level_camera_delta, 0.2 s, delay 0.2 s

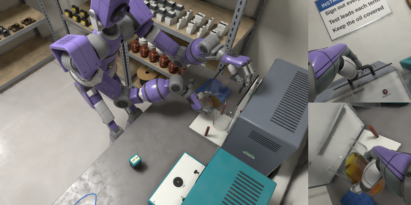R 291 924 716, 86 34 39, 12 60 -79, 70, tips 15 6 124, 21 90 125, 4 91 125, -13 93 122. L 358 652 593, 42 67 -62, -54 73 43, 0, tips 15 -41 123, 20 -52 123, 4 -47 122, -12 -50 120. Camera 1845, 0 79 61, 100 0 0

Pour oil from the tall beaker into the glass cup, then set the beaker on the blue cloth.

R499499500500500500485t503536495i500478499m500487499r501495500 L499498501t502486495i500509496m501505497r500500500
